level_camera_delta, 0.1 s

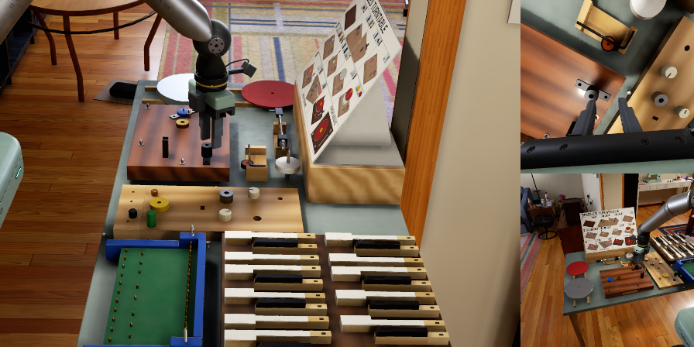R -67 803 1484, 1 100 0, 57 0 -82, 33. Base. Camera 1673, 2 51 86, 100 -5 0

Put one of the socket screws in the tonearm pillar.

R506504483500463501500 B500500500
